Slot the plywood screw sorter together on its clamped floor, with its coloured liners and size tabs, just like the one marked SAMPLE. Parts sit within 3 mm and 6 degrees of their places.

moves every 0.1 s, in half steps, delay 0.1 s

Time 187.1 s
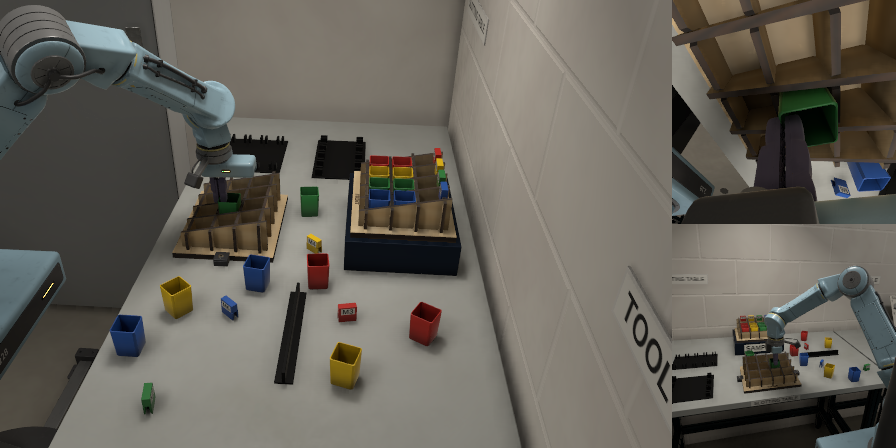C534 R440666517503600499600497494002e393573465

R499516502
R500510500
R500504500
hold
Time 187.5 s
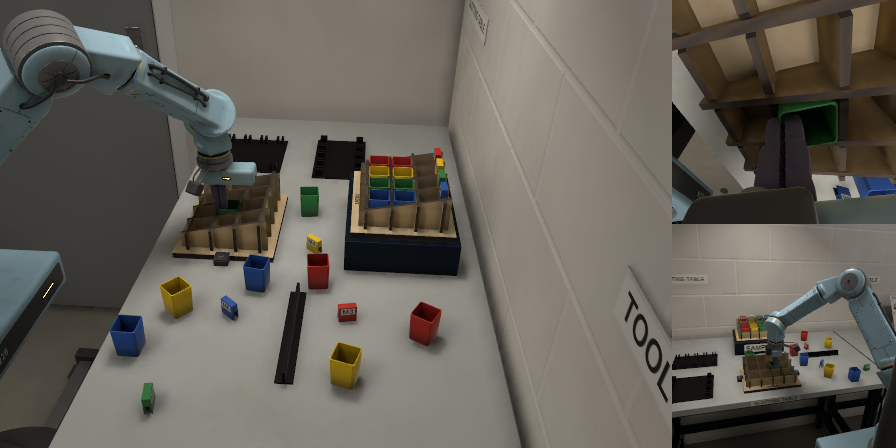C534 R440669517503600500600497494002e394574466

hold
R500500500500500500510
R500500500500500500507
hold
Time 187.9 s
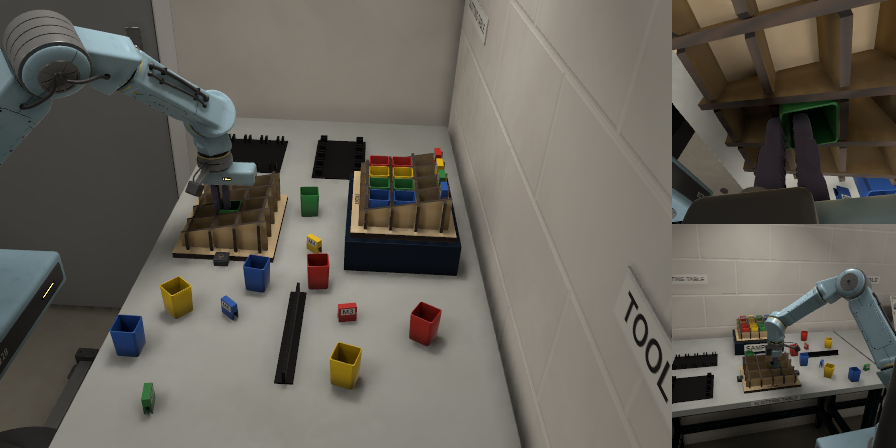C534 R440669517503600499600497494013e394574466

hold
R498498499
R498484499
R499468497
R513464486
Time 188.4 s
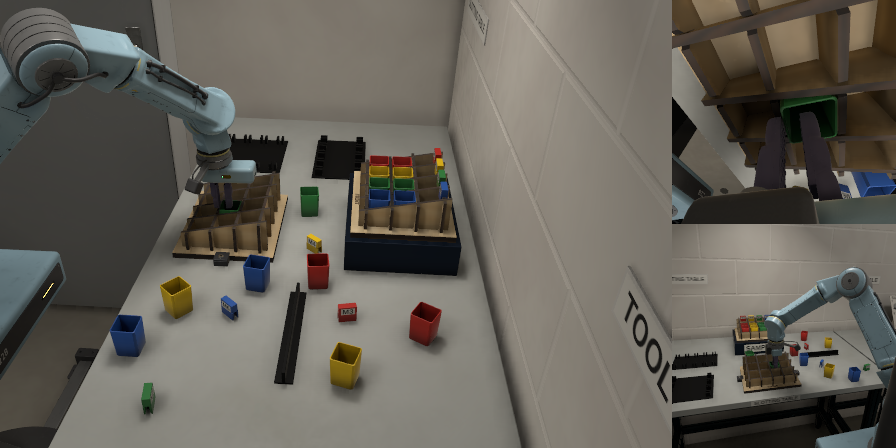C534 R440666517503600499600497494013e392572465

R531468468502498501500
R557482444501494503500
R576492424499492502500
R588498416499492502500
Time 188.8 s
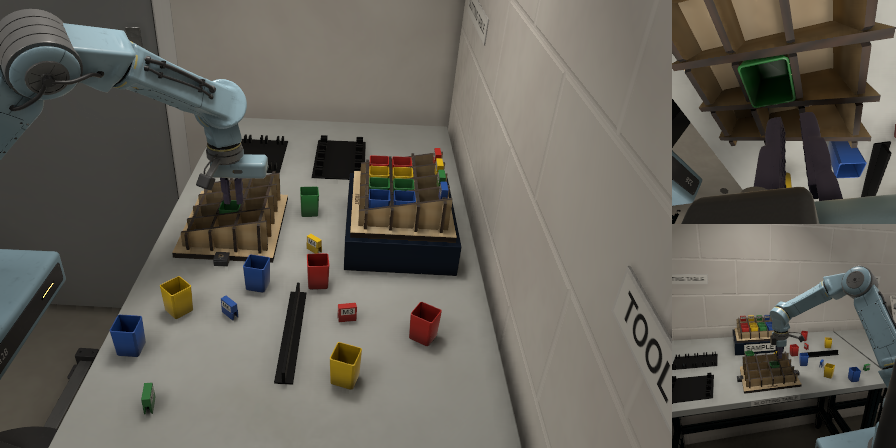C534 R451661506502600500600498498013e394574458

R593496411499492502500
R594498408499492502500
R591500411502492501500e540550458
R587498414502492501500e539554465
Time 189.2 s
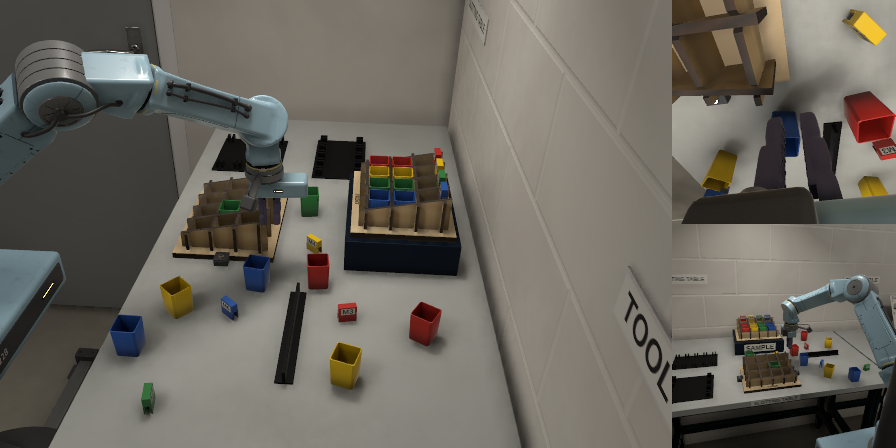C534 R471660487501600500600499504013e403583450

R578498420499492502500e536552476
R557498444498494499500
R537500464500496500500
R518500484500498500500
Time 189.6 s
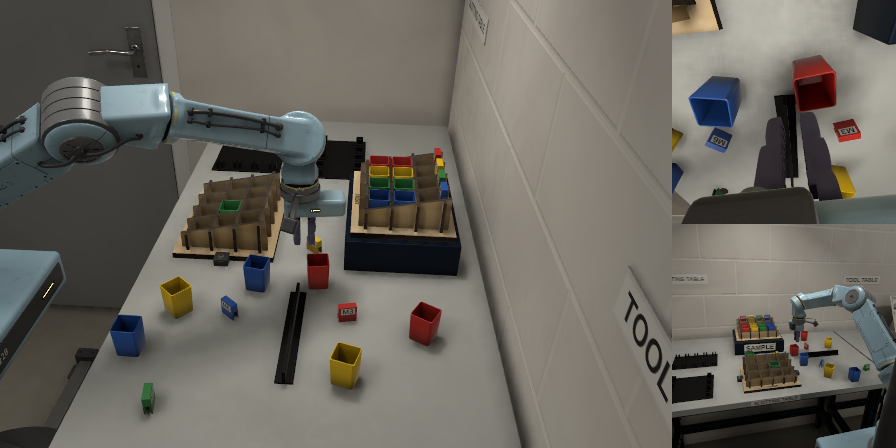C534 R484660473500600500600500509013e409592446

hold
hold
hold
hold
hold
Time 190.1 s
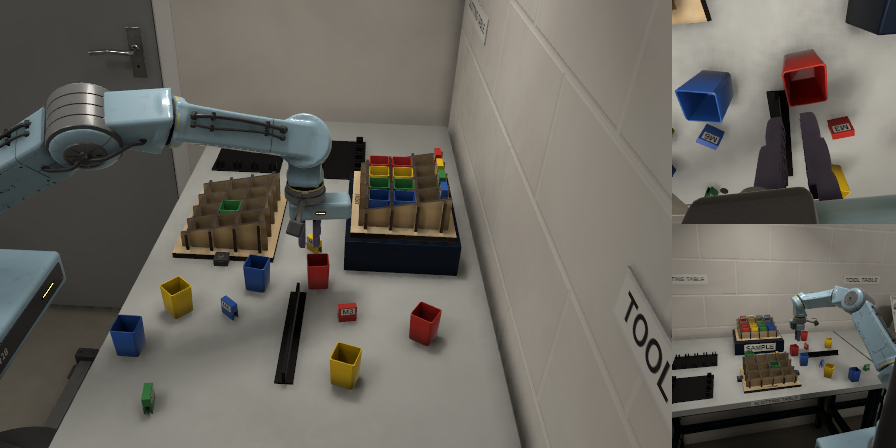C534 R485660473500600500600500509013e410593446

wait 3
R499510506
R500522511
R500534511500502500500
R499538508
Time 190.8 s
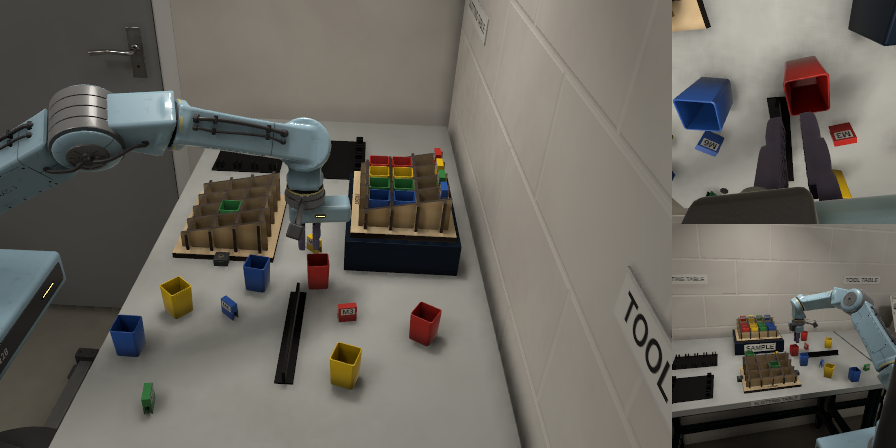C534 R485664475500600500600500508013e410594447

R499540506
R501536503
R504524500
R507512499
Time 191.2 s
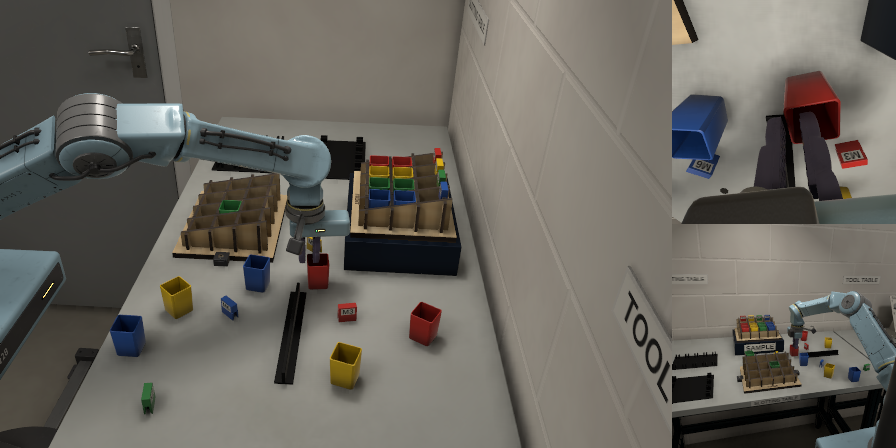C534 R485671475500600500600500508013e412597447

hold
hold
hold
R500500500500500500487
hold
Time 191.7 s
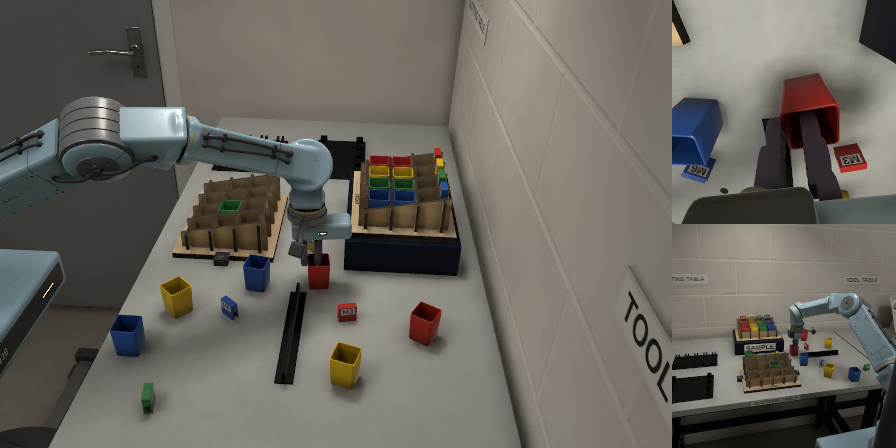C534 R486672475500600500600500508013e413598447

hold
hold
hold
hold
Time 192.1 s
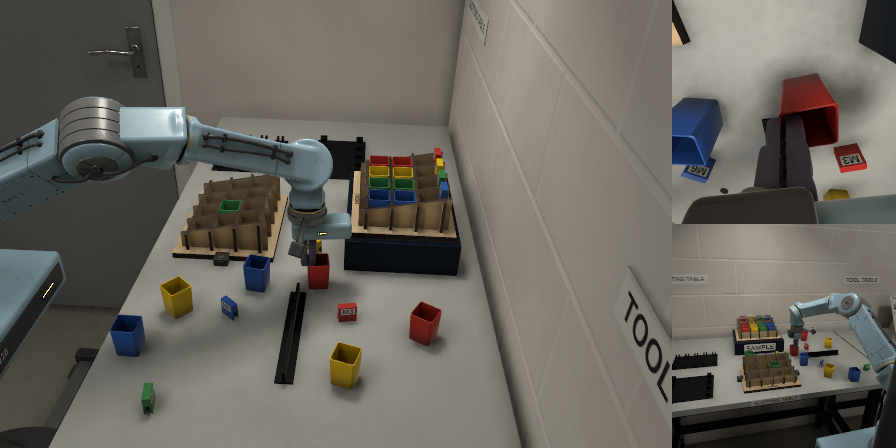C534 R486672475500600500600500508002e413598447

R500498500
R500482500
R499460502
R494438508
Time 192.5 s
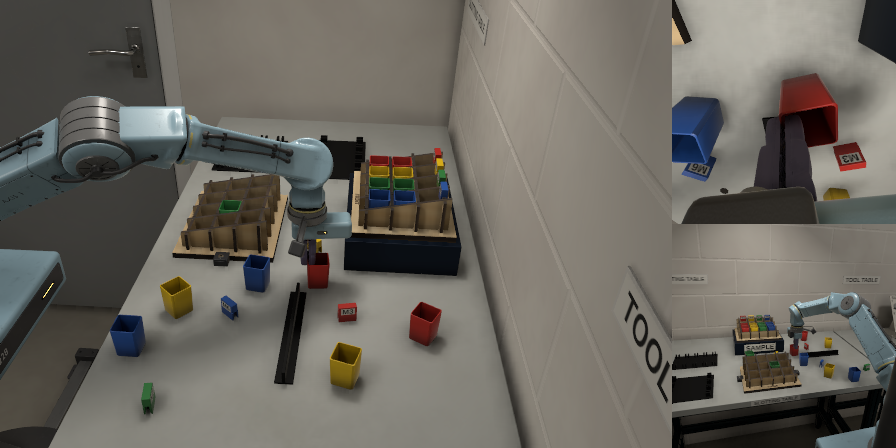C534 R486669475500600500600500508002e412596448

R488428517
R479432534500502500500
R466444553500504500500
R450462574499504502500
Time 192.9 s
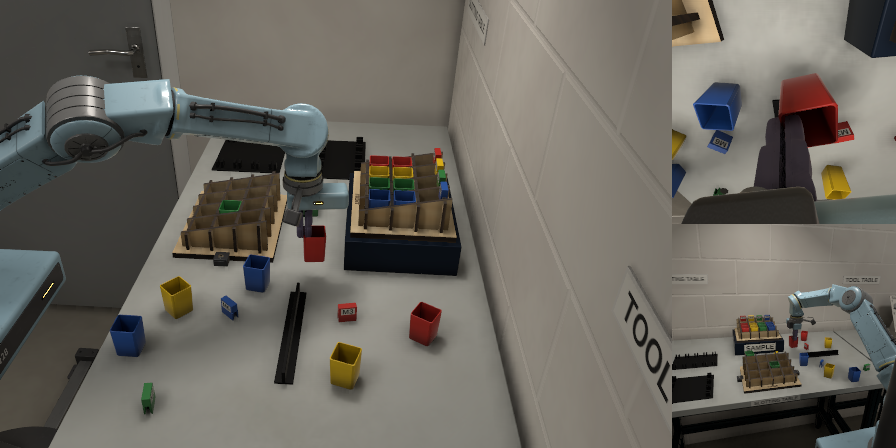C534 R482655481501600500600499507002e407588452

R440476589500506500500
R435480600500506500500e472466536
R431480605500506500500
R431480603500506500500
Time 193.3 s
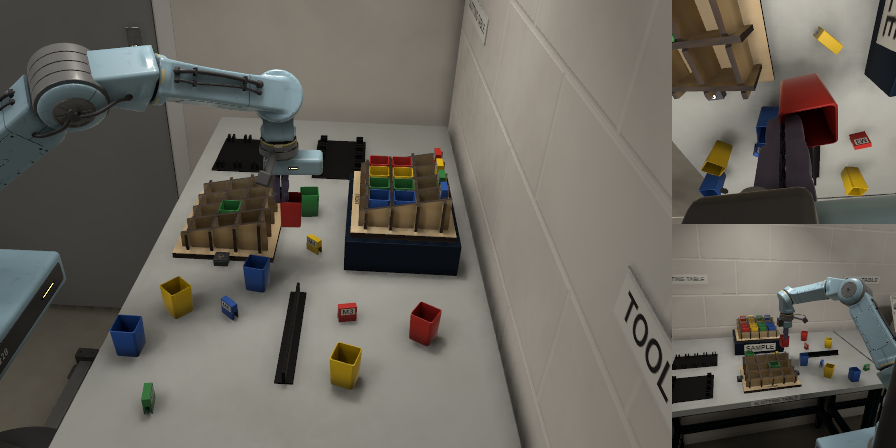C534 R469649501501600500600499503002e400580460

R431480603500506500500
R432482601500506500500
R435484600499506502500
R437488595499506502500
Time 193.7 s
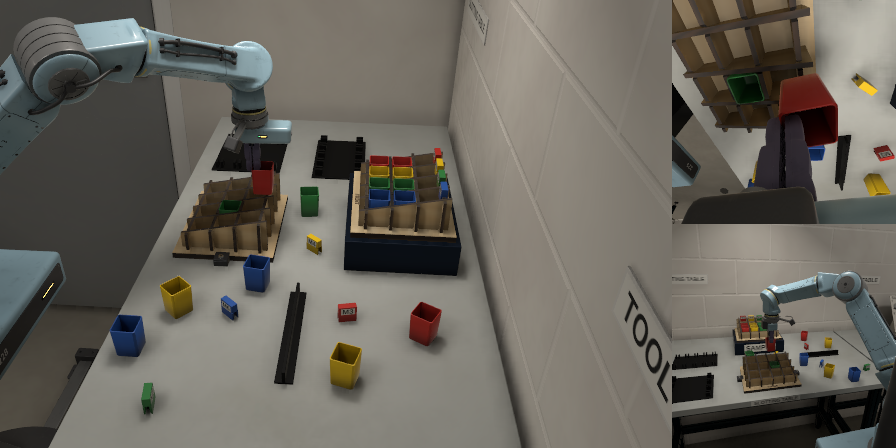C534 R454645523501600500600499498002e394575471

R447498582500504500500
R459516561
R470534544502502501500
R485540524
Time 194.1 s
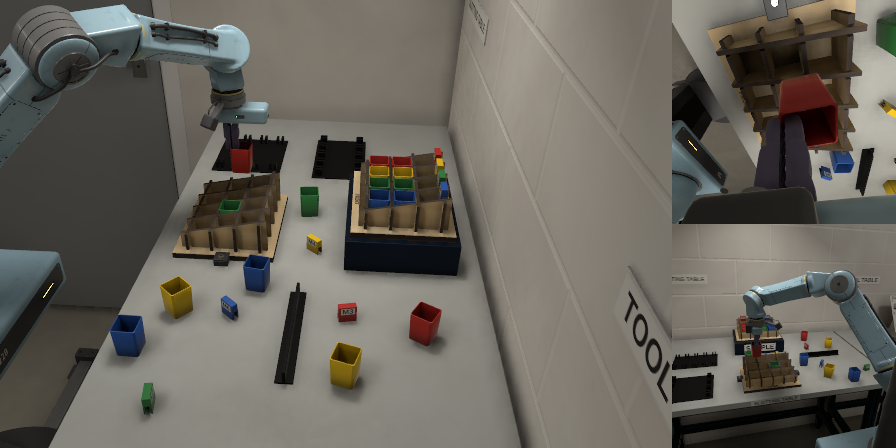C534 R443647539500600499600500495002e392576479

R493536510
R498522504
hold
hold
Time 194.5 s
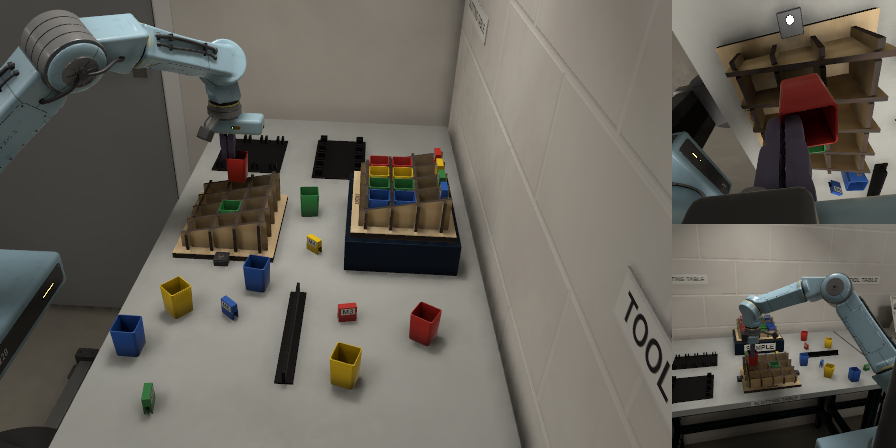C534 R441653542500600500600500494002e394578480

R501498498
hold
hold
R498508499499502497500
R498516499499502493500
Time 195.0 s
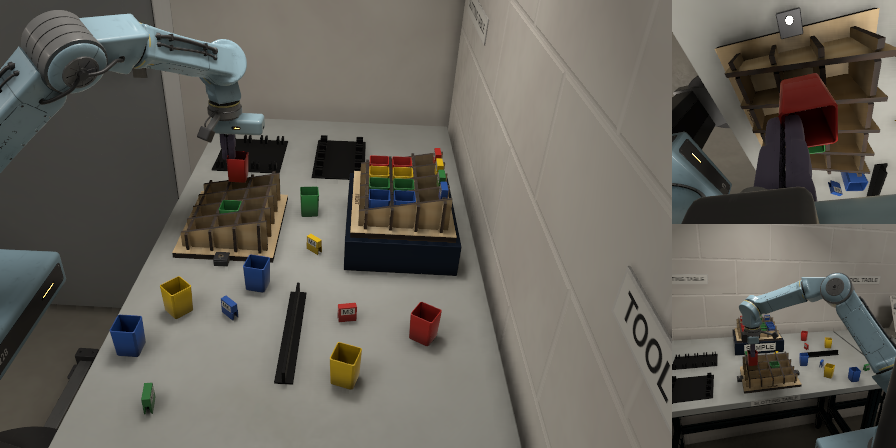C534 R441653541501600500600499494002e393577480

R498524499
R500528500e512510498
R500532500
R500532500
